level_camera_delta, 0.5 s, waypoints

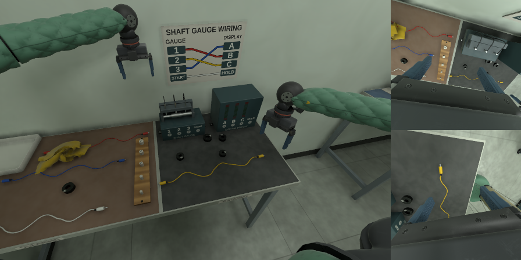R 340 552 506, -3 99 -17, 52 -13 -85, 110. L -251 353 708, 0 100 0, 97 0 22, 110. Base. Camera 743, 0 70 71, 100 0 0

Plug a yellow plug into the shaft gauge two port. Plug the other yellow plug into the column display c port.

R487531515509512478500 L501499500 B500500500
